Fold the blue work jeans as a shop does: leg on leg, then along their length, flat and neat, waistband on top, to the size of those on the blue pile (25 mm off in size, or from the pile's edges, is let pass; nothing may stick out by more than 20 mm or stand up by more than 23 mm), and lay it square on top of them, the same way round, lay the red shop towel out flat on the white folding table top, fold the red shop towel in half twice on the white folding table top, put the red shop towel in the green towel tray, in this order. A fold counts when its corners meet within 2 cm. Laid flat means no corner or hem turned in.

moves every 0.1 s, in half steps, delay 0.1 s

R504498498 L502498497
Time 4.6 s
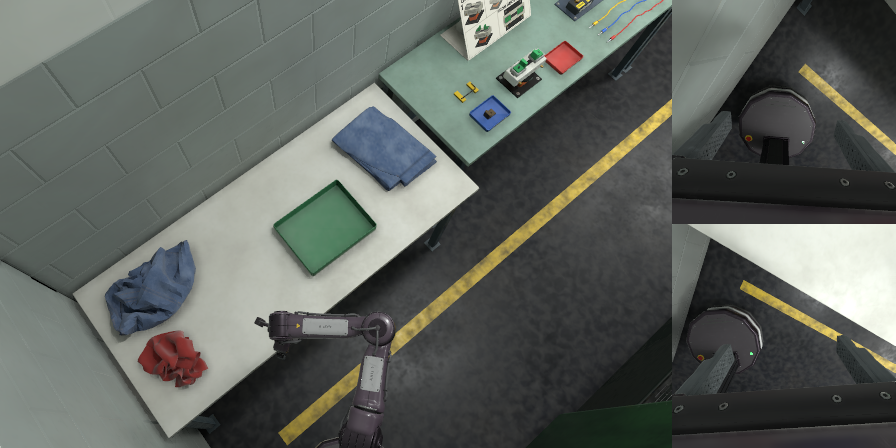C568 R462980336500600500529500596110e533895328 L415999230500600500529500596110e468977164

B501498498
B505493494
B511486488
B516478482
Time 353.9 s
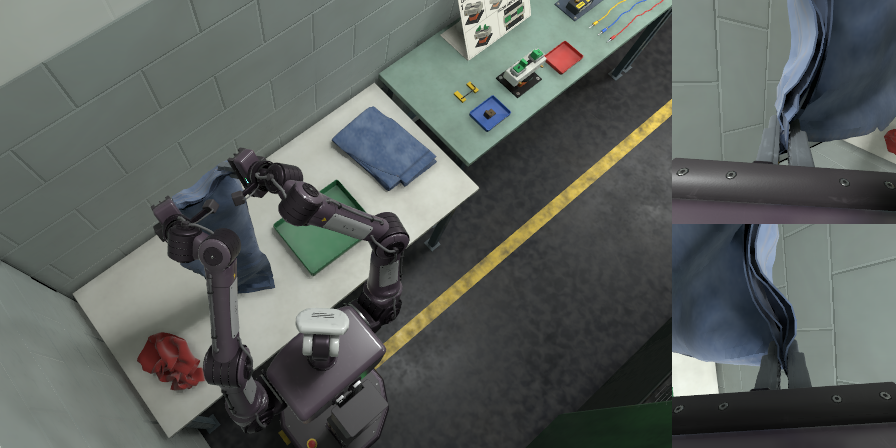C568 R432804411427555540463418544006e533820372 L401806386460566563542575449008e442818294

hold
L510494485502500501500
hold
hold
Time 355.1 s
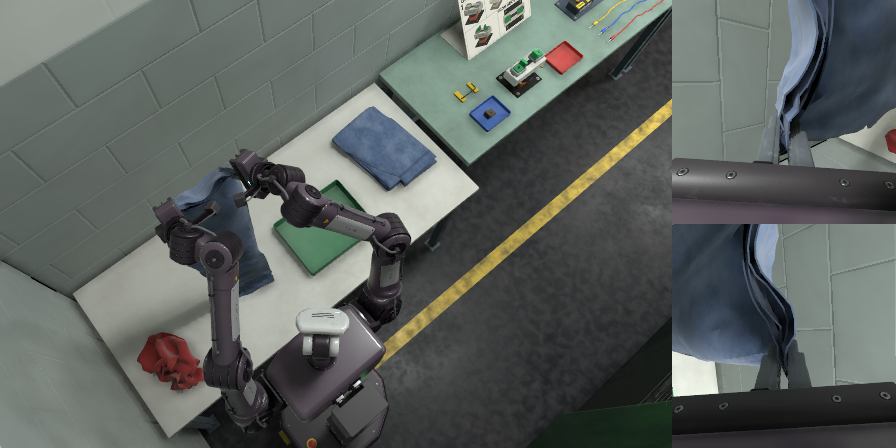C568 R434803409427555541463418544006e534820371 L402805384459565564541576449008e441818293

hold
R502514497498500499500 L501512496498500499500
R507526493497500498500 L503524492
R506530492497500498500 L504528491498500499500e473496472
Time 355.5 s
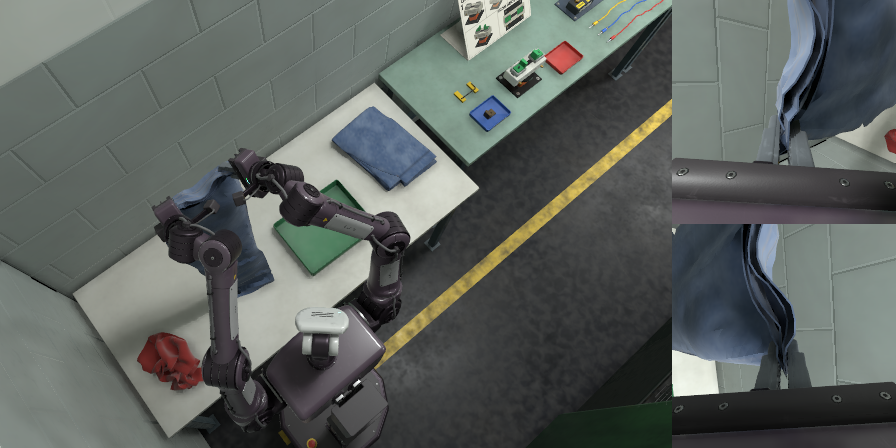C568 R433804410427555540463419545006e534820372 L401807385459566563541575448008e440818292

R504530491496500495500 L504528491498500496500
R504532493496500495500 L503528495498500496500
R502534497495500497500 L504530498497500498500
R500534500495500497500 L504532498497500498500
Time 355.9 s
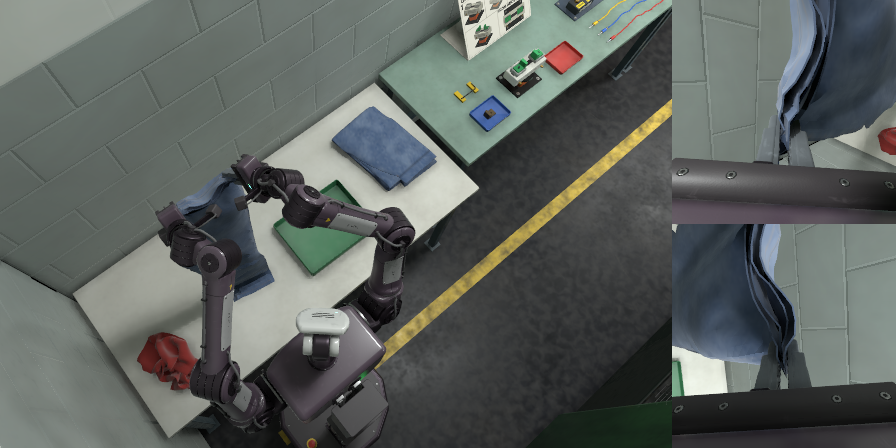C568 R434812409429559539460421547006e537822376 L402813384461568562543573447008e435818286

R499528497495500497500 L504530498497500498500
R501516496 L503516495
hold
hold
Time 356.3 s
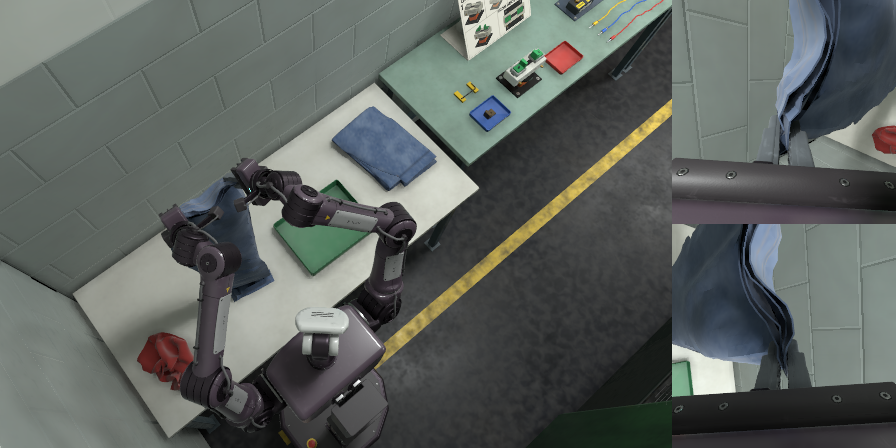C568 R433818410430561537459423549006e539824380 L402820385461570560544571446008e430818283

hold
hold
hold
hold
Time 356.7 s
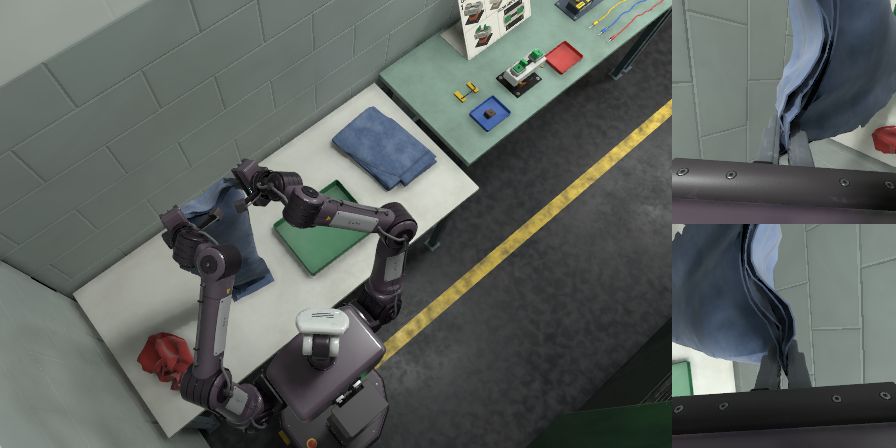C568 R433818409430561537459423549006e539824380 L403819384461570561544572446008e431818283

hold
hold
hold
hold
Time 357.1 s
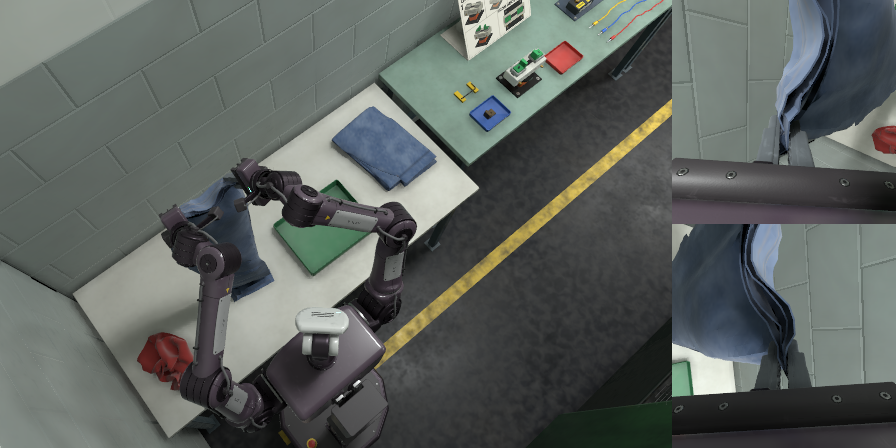C568 R433818409430561536459423549006e539824380 L402820385461570560544571445008e431818283

hold
hold
hold
hold
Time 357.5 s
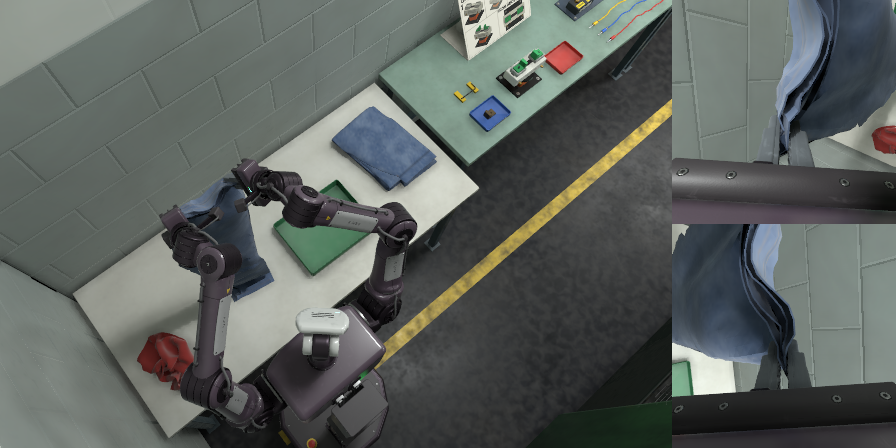C568 R433818409430561537459423549006e539824380 L402820384461570560544572446008e431818283

hold
hold
hold
hold
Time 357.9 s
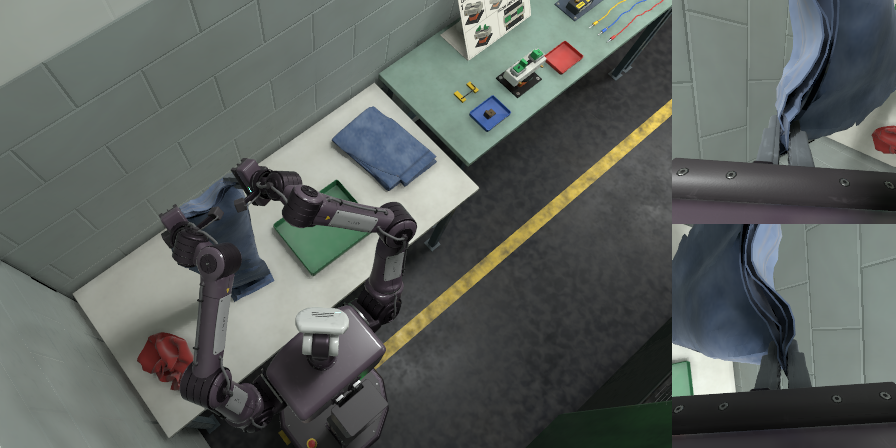C568 R433818409430561536459423549006e539824380 L402820385461570560544571445008e431818283

hold
hold
hold
hold
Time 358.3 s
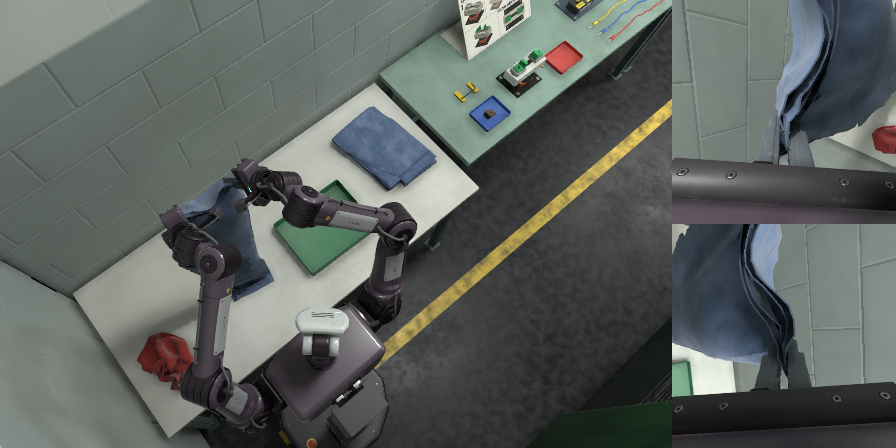C568 R433818409430561536459423549006e539824380 L402820384461570560544572446008e431818283

hold
hold
hold
hold
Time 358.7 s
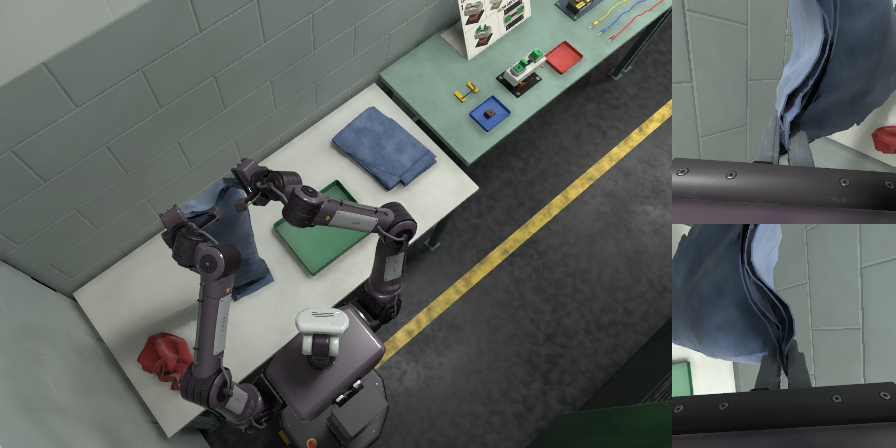C568 R433818409430561536459423549006e539824380 L402820384461570560544571446008e431818283

hold
hold
hold
hold
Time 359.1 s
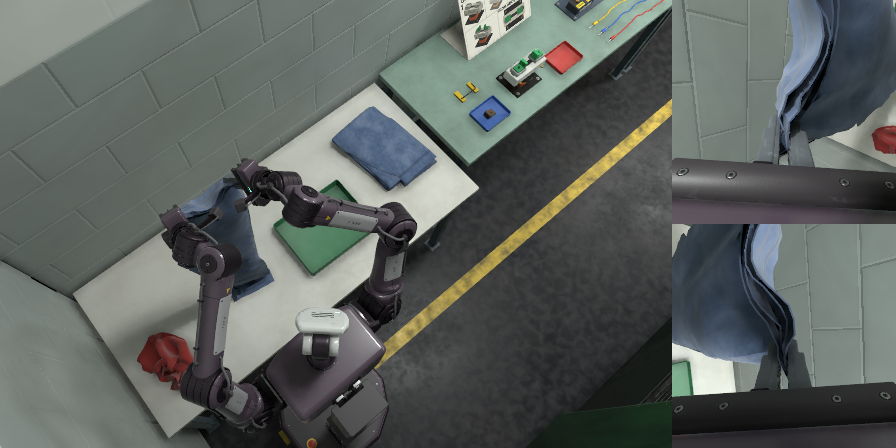C568 R433818409430561536459423549006e539824380 L402820384461570560544572446008e431818283

hold
hold
hold
hold
hold
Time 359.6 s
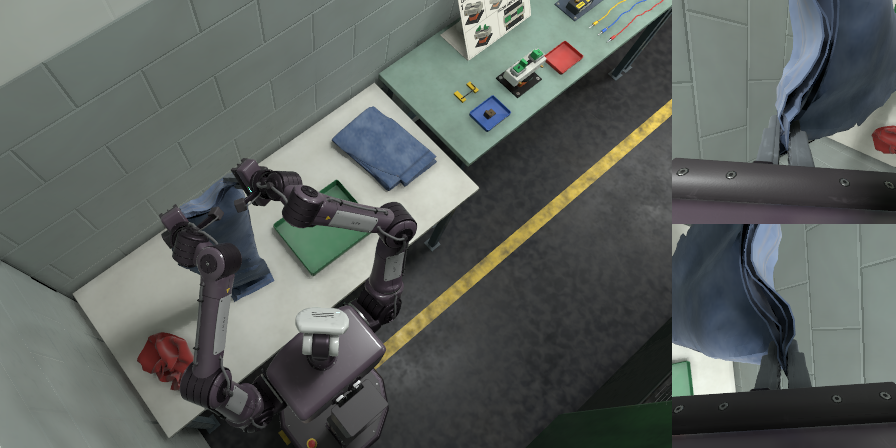C568 R433818409430561536459423549006e539824380 L402820384461570560544572446008e431818283

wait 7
R496490502503500499500 L496488502502500501500
R492480509503500502500 L489478509505500503500
R488476511505500503500 L487476513507500504500
R487476513505500503500 L485478514507500504500
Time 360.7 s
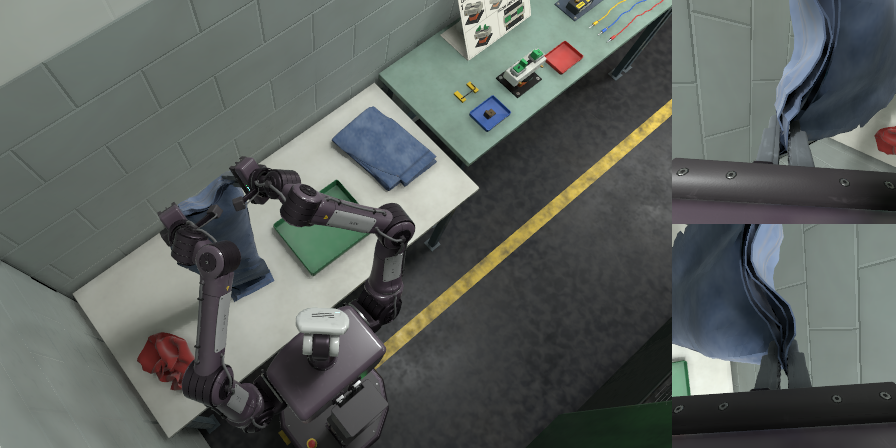C568 R432816410429560537459423548006e537823379 L401817386461568562543573447008e431818285

R488476511505500503500 L487476513505500503500
R490476510505500503500 L488474511507500504500
R490476510505500503500 L489474512507500504500
R489476509 L489474512507500504500
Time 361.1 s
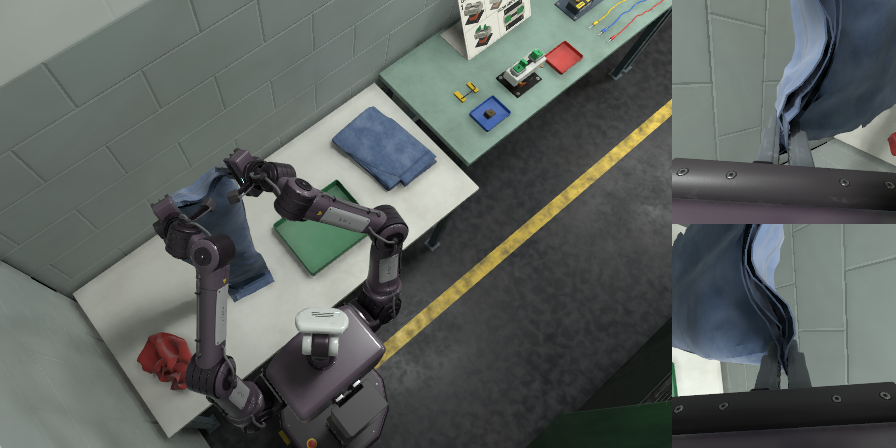C568 R429812414428558539461420546006e533822377 L397813390459565564541576450008e433818289

R488478511503500502500 L489476512507500504500
R488480514505500503500 L486476510507500504500
R487480513504500505500 L488474511507500504500
R487478513504502505500 L489474512507500504500e508504520
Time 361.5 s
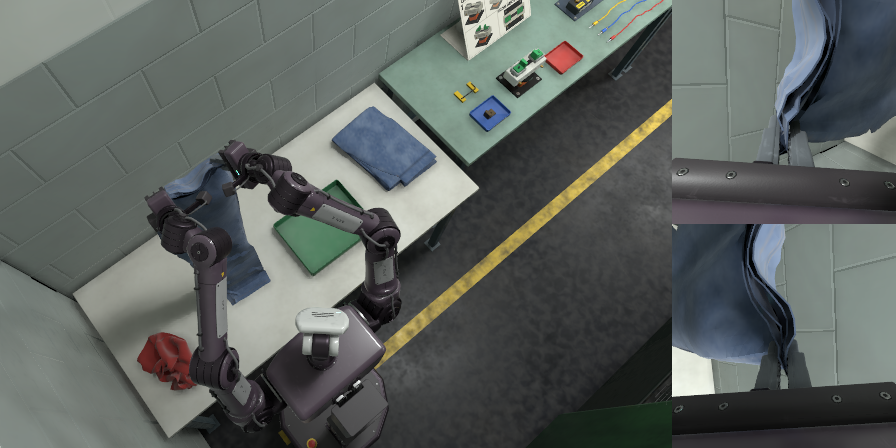C568 R426807418427555540462418543006e528822375 L394808394457561567538579453008e434819294

R488478514505502503500 L489474512507500504500
R489478512505500503500 L489474509508500506500
R488478511505500503500 L489476512508500506500
R487478513507500504500 L488474511507500504500
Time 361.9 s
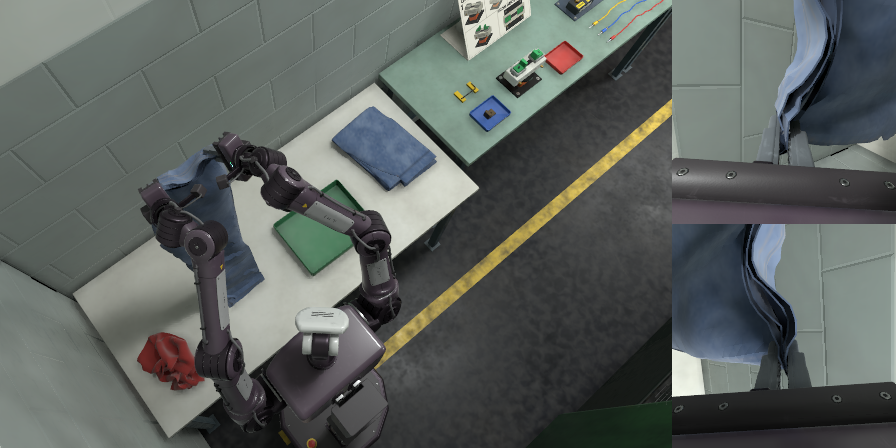C568 R422802422426552542465416541006e520822372 L391803398455556570535583457008e437820299

R487478513 L489474512507500504500
R490476515505500503500 L490476515507500504500
R489474512507500504500 L488476514508500506500
R490476510 L488476511507500504500
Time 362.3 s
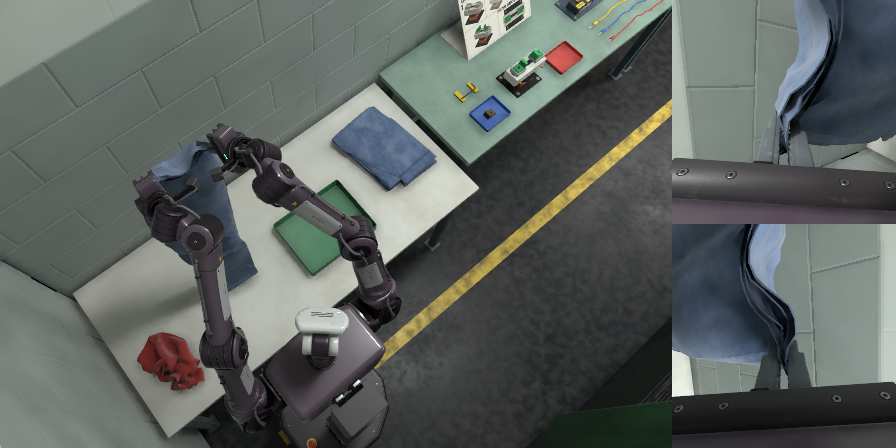C568 R419798425425549544466414539006e514822369 L388798401454552571533585459008e438822305

R495484504503500502500e471508493 L493482503505500503500
L499492497
hold
hold
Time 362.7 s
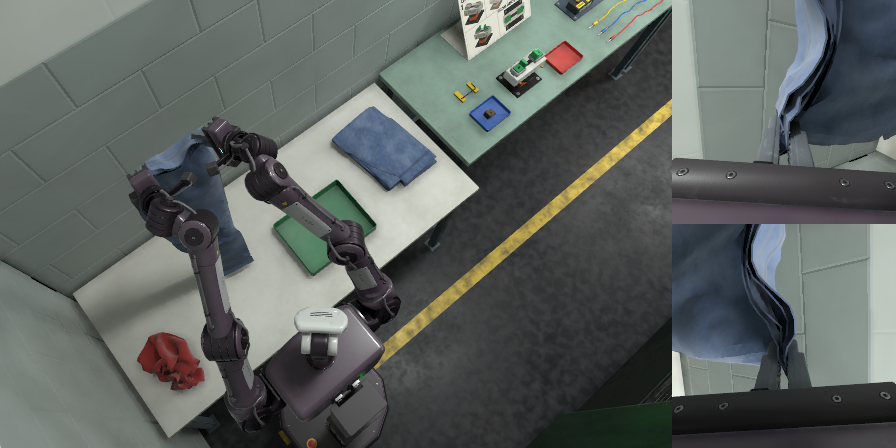C568 R417795428424548544467413537006e509823367 L386796404453550573532587462008e438824308

hold
hold
hold
hold
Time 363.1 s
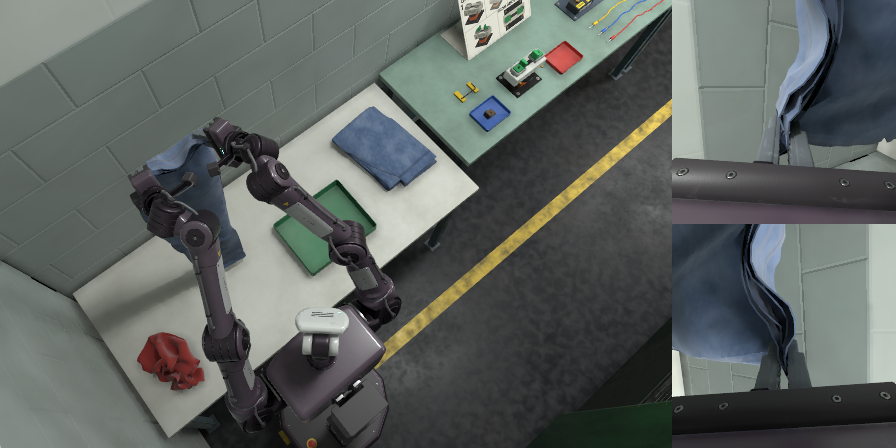C568 R417795427424547545467413537006e509823367 L386795403452549573531587462008e438824308

hold
hold
hold
hold
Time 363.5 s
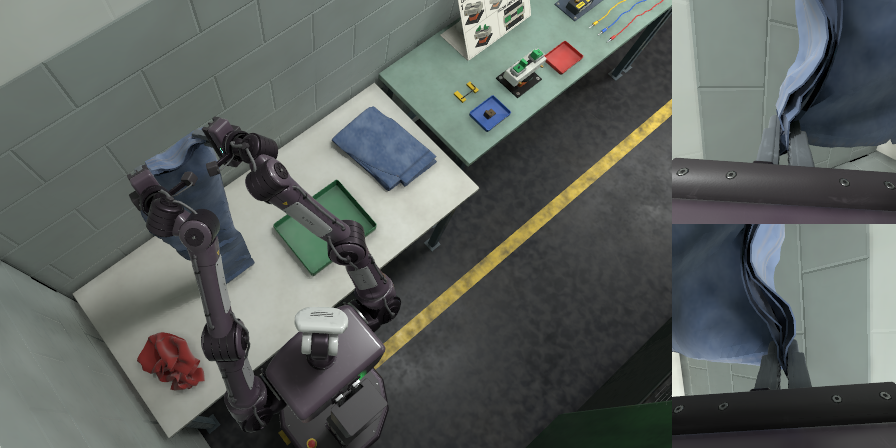C568 R417795428424547545467413537006e509823367 L386796404452549573531587462008e438824308

hold
hold
hold
hold
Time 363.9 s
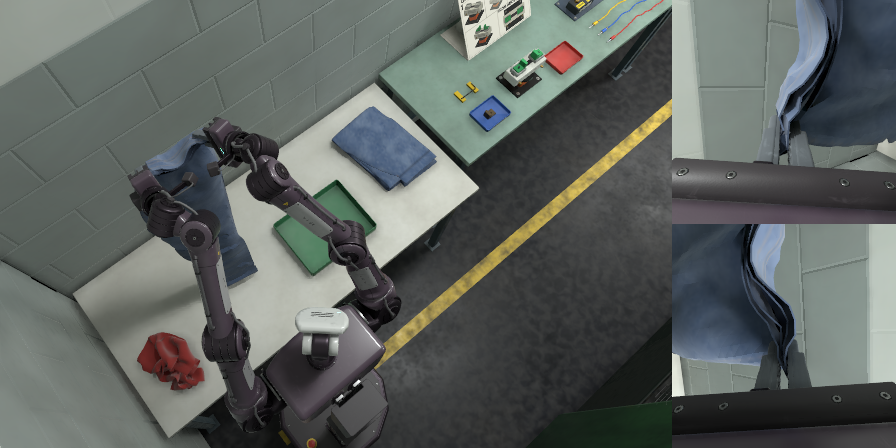C568 R417795427424547545467413537006e509823367 L386795403452549573531587462008e438824308

hold
hold
hold
hold
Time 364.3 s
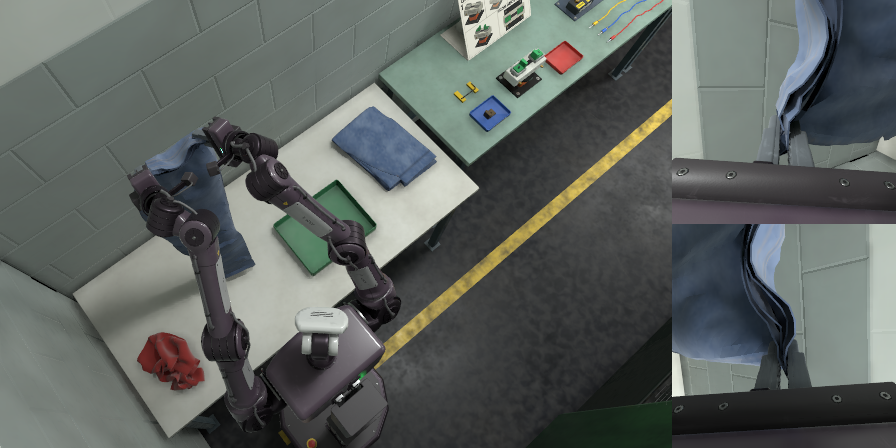C568 R417795428424547545467413537006e509823367 L386796404452549573531587462008e438824308

hold
hold
hold
hold
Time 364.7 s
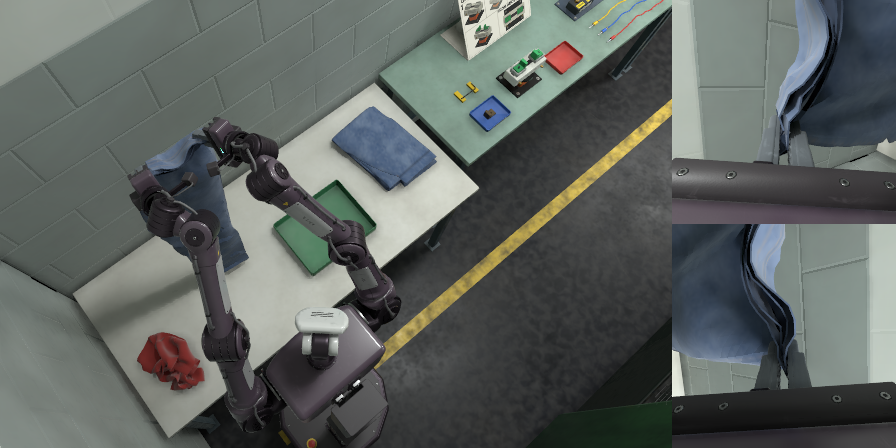C568 R417795427424547545467413537006e509823367 L386796403452549573531587462008e438824308

R503498495
hold
hold
hold
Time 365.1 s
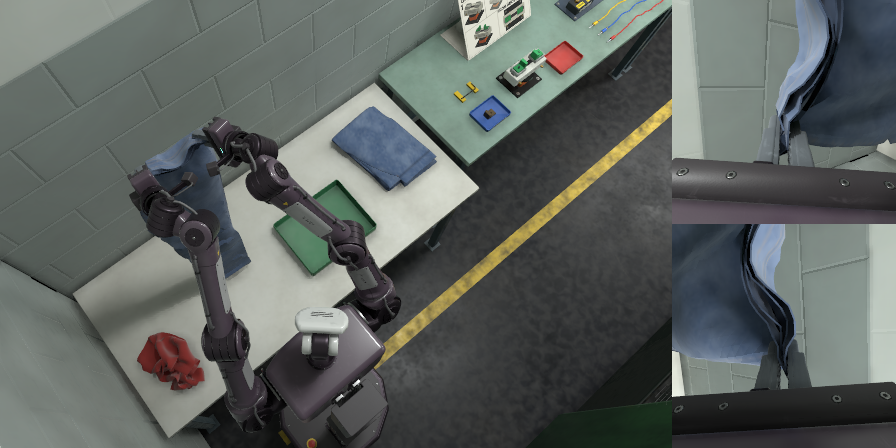C568 R417795427424547545467413537006e509823367 L386796403452549573531587462008e438824308

hold
hold
hold
hold
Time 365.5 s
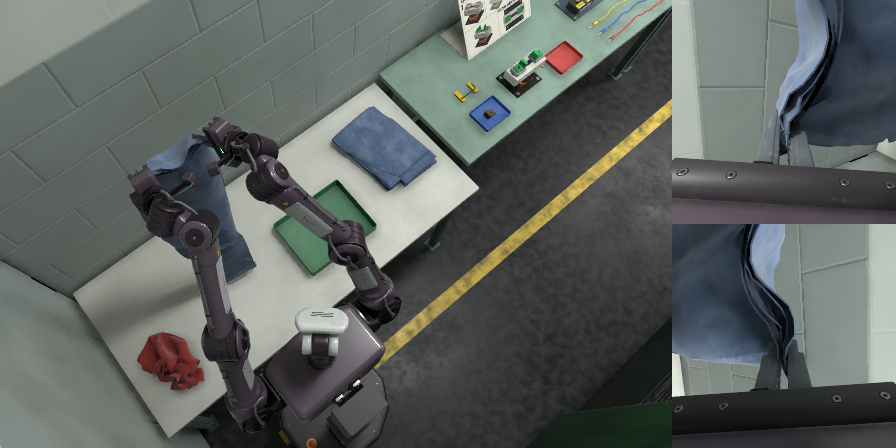C568 R417795427424547545467413537006e509823367 L386796403452549573531587462008e438824308

hold
hold
hold
hold
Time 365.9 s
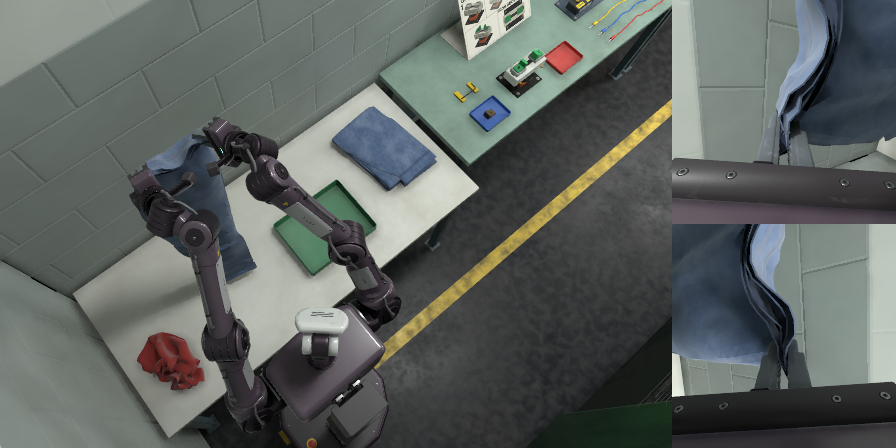C568 R417795427424547545467413537006e509823367 L386796403452549573531587462008e438824308

hold
hold
hold
hold
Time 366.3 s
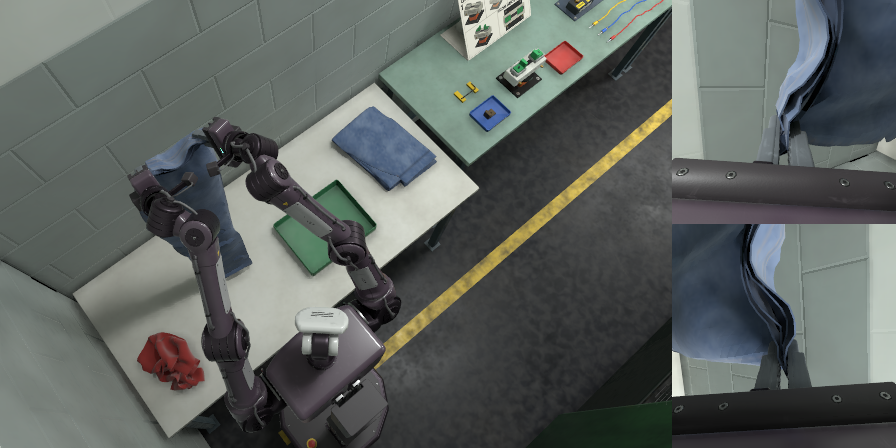C568 R417795427424547545467413537006e509823367 L386796403452549573531587462008e438824308

hold
hold
hold
hold
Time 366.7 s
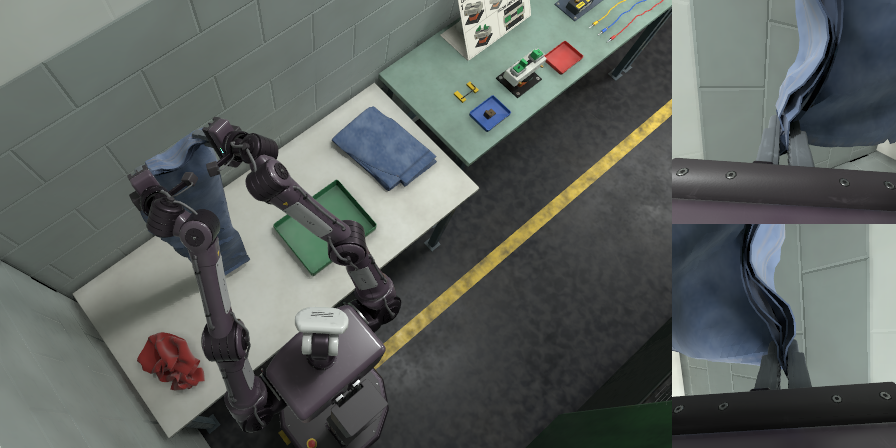C568 R417795427424547545467413537006e509823367 L386796403452549573531587462008e438824308

hold
hold
hold
hold
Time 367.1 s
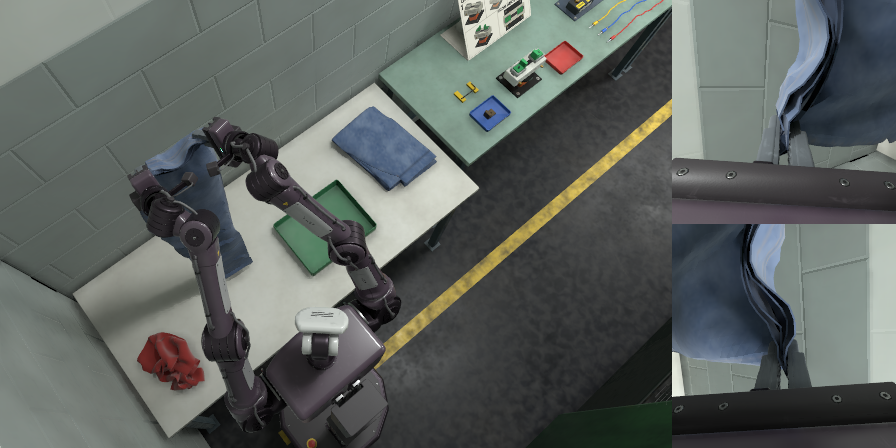C568 R417795427424547545467413537006e509823367 L386796403452549573531587462008e438824308

hold
hold
hold
hold
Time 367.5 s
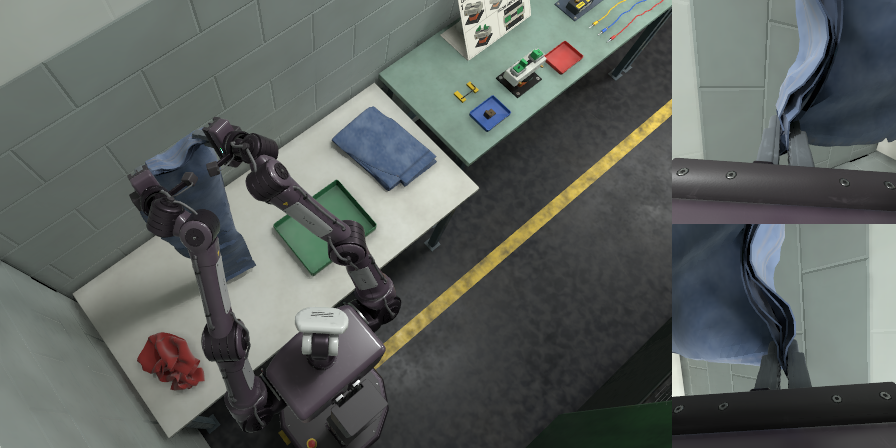C568 R417795427424547545467413537006e509823367 L386796403452549573531587462008e438824308

hold
hold
hold
hold
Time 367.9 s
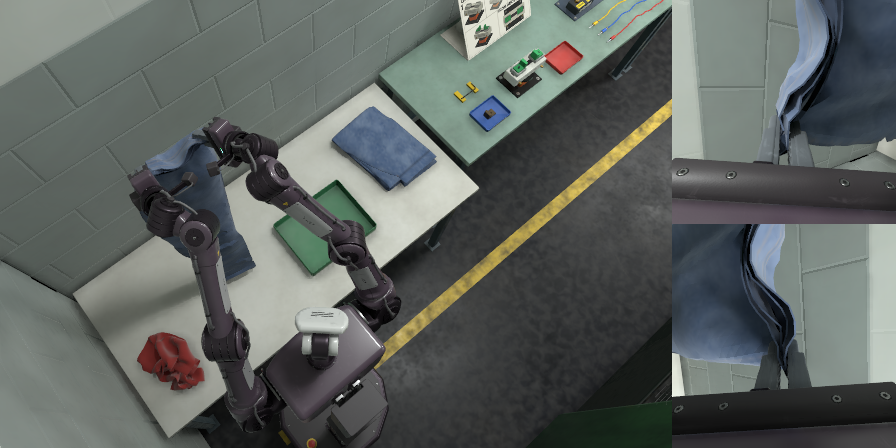C568 R417795427424547545467413537006e509823367 L386796403452549573531587462008e438824308

hold
hold
hold
hold
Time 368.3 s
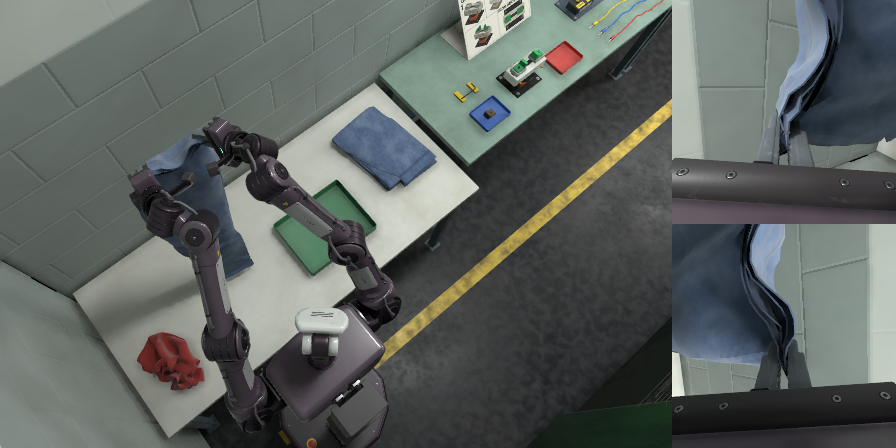C568 R417795427424547545467413537006e509823367 L386796403452549573531587462008e438824308

hold
hold
hold
hold
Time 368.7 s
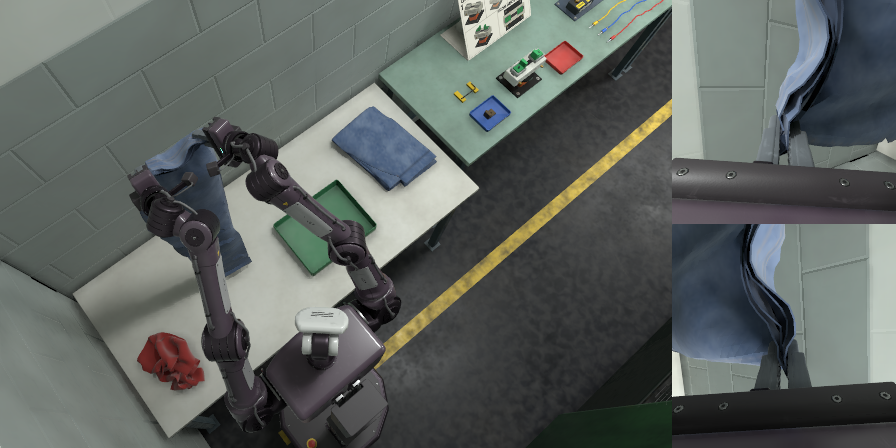C568 R417795427424547545467413537006e509823367 L386796403452549573531587462008e438824308

R528506466499500502500 L529506464495500497500
R551514435498500499500 L551516435490500490500
R562512431496500495500 L558518433490500490500
R551520443493500493500e538492497 L548522443490500493500
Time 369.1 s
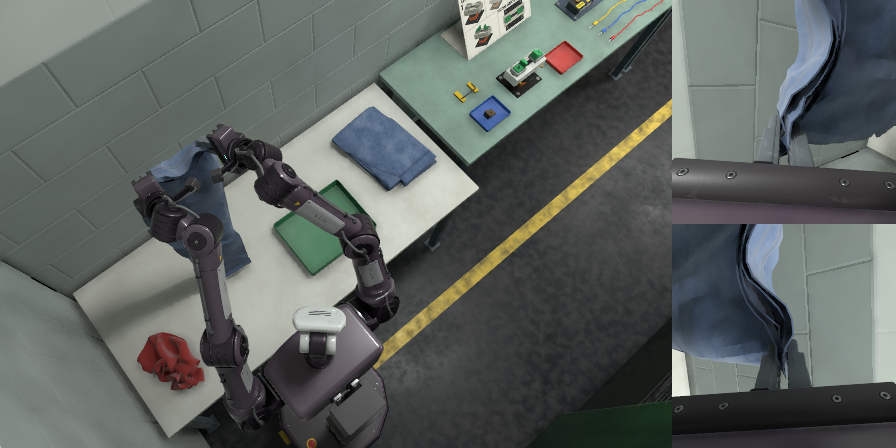C568 R421797422424548544467414538006e520821371 L390798398454554571535584458008e440821302

R532528456491500492500e530494491 L532528456490500490500e501490470
R521536469488500489500e526494494 L520536467488500489500
R517556475485500487500 L514556473486500488500
R516576477483500486500e534506521 L514576476485500487500
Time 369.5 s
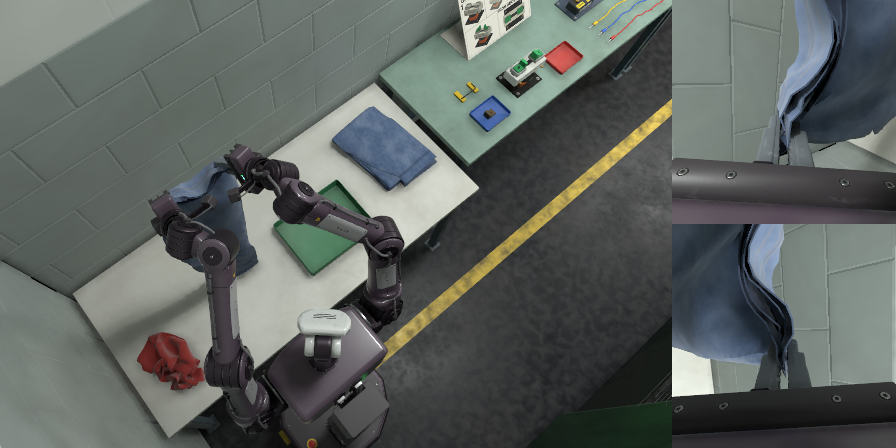C568 R431804411428557540461420545006e531820371 L400805387459564565540577450008e439818291

R512578482485500487500 L512576482485500487500
R511564488487500491500 L509564487486500488500e481502485
R507536493492500494500e503504509 L507536490
L507508493497500498500
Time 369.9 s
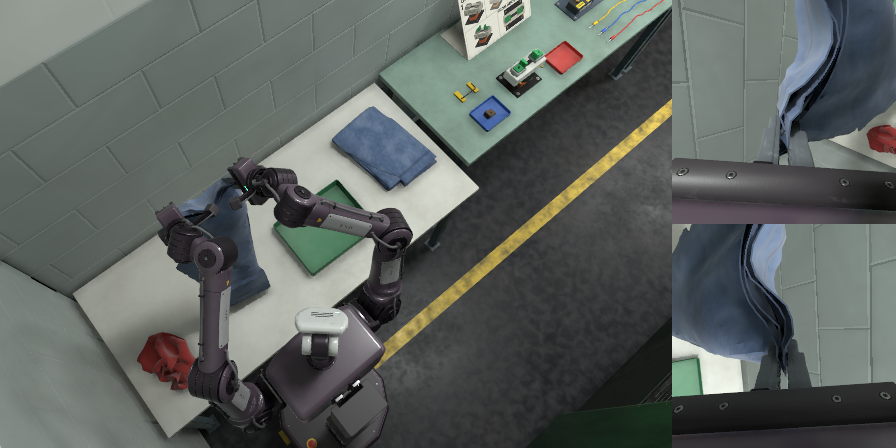C568 R432821409434567533455429554006e537822375 L401821385465574557547567443008e434817285

hold
hold
R502498497
hold
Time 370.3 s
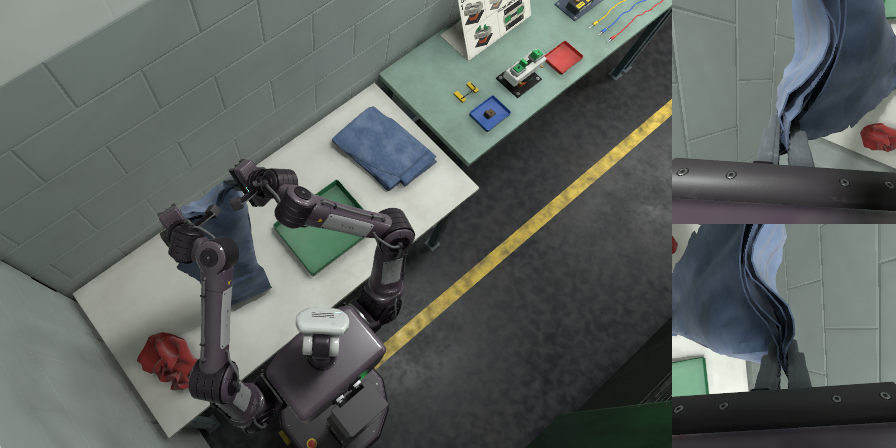C568 R433821408434567533454429554006e537822375 L402821384465575557547566442008e435817286

L499498497
hold
hold
hold
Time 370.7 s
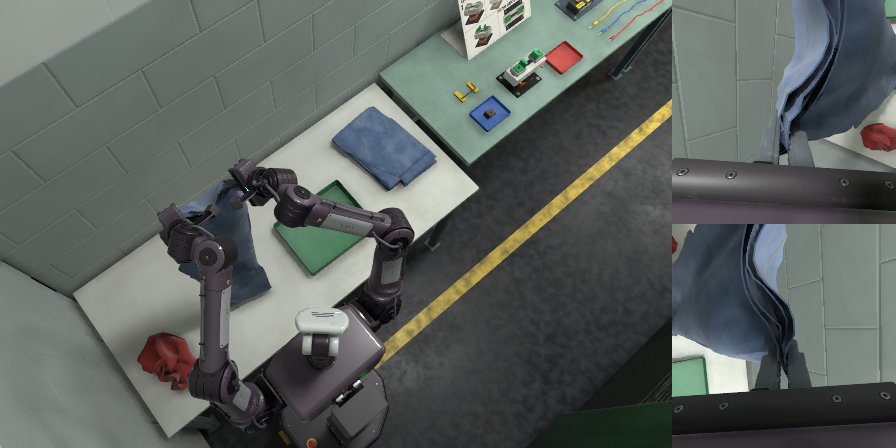C568 R433821409434568533454429554006e537822375 L402822385465575557547566442008e435817286

hold
hold
hold
hold
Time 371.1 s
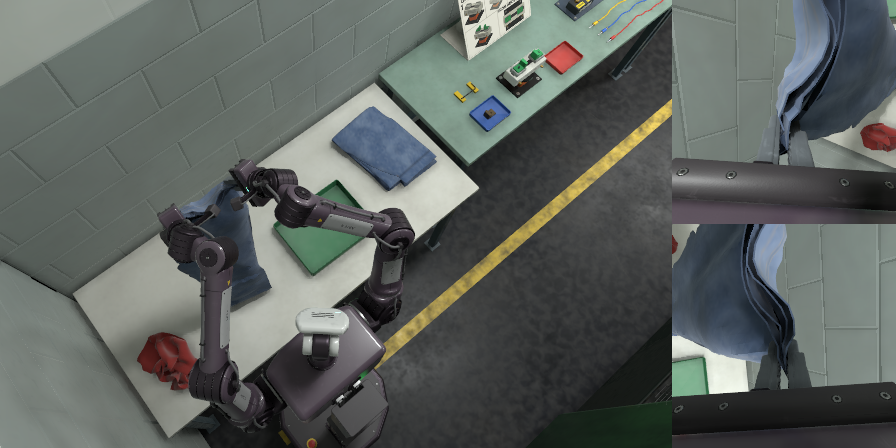C568 R433821408434568533454429554006e537822375 L402822384465575557547566442008e435817286

hold
hold
hold
hold
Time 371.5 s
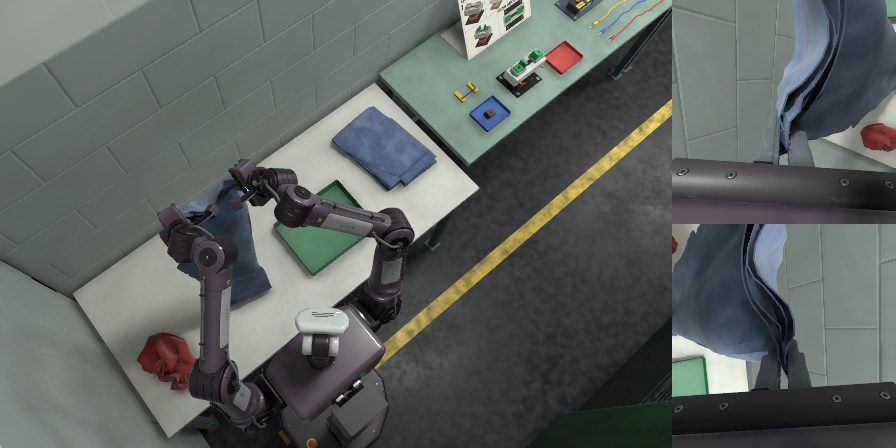C568 R433821409434568533454429554006e537822375 L402822385465575557547566442008e435817286

hold
hold
hold
hold
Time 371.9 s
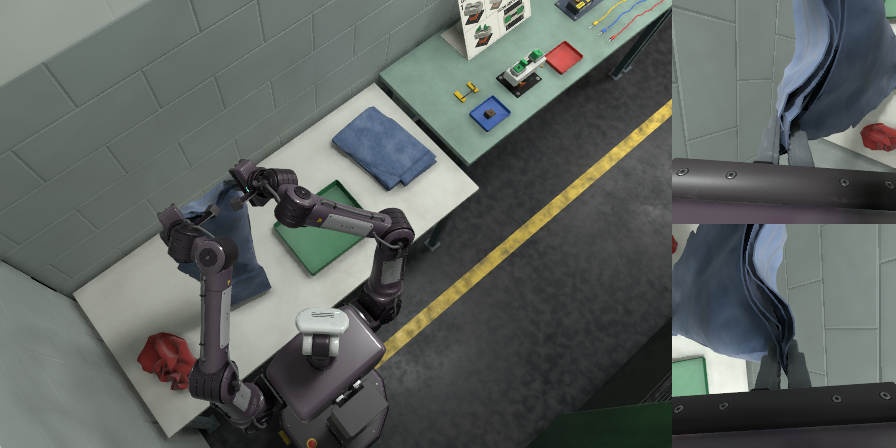C568 R433821408434568533454429554006e537822375 L402822385465575557547566442008e435817286

hold
hold
hold
hold
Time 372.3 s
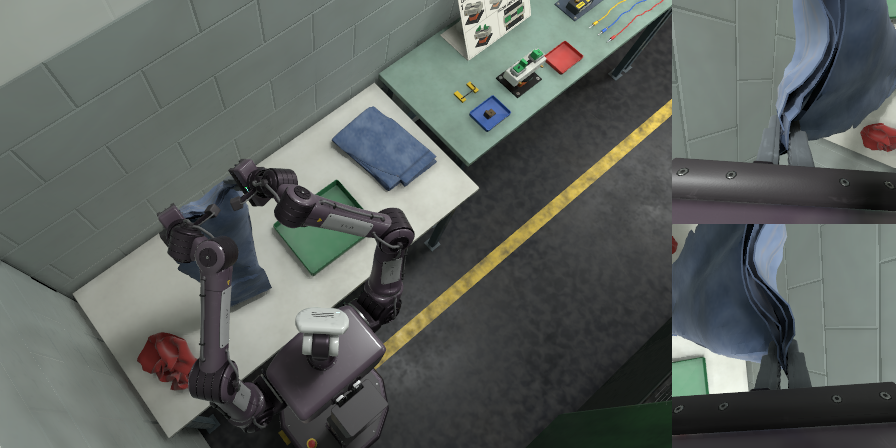C568 R433821408434568533454429554006e537822375 L402822385465575557547566442008e435817286

hold
hold
hold
hold
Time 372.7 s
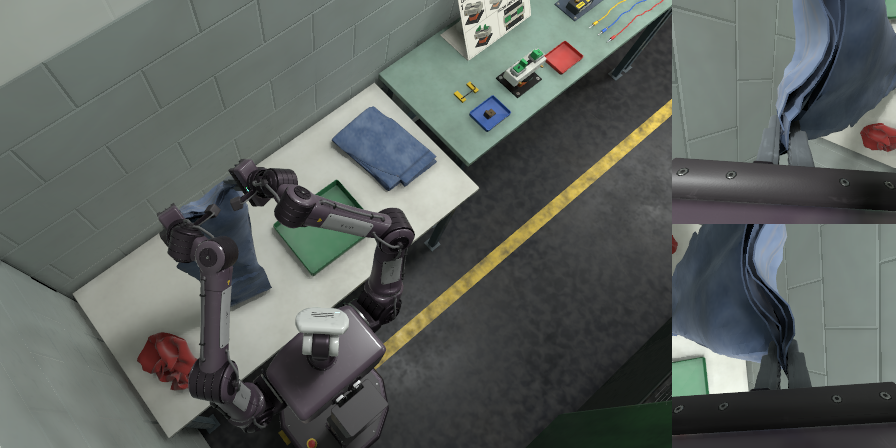C568 R433821408434568533454429554006e537822375 L402822385465575557547566442008e435817286

hold
hold
hold
hold
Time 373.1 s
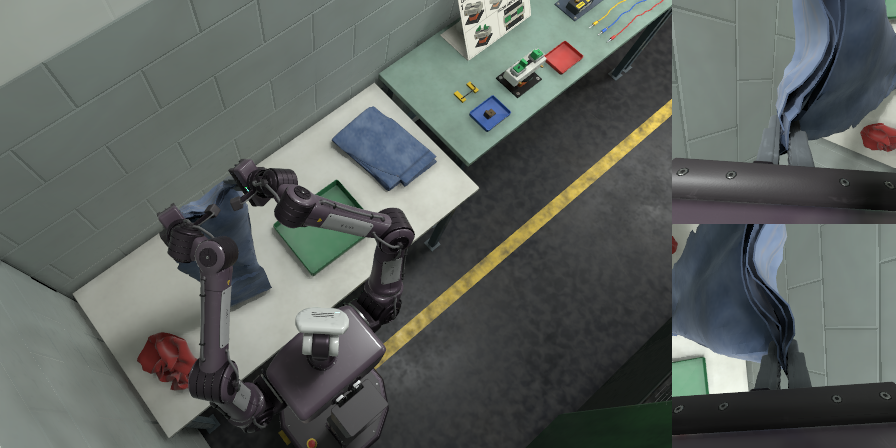C568 R433821408434568533454429554006e537822375 L402822385465575557547566442008e435817286

hold
hold
hold
hold
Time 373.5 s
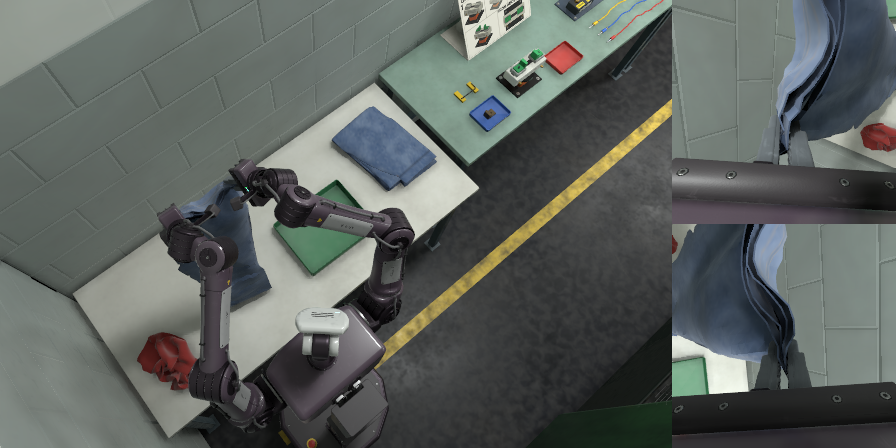C568 R433821408434568533454429554006e537822375 L402822385465575557547566442008e435817286

hold
hold
hold
hold
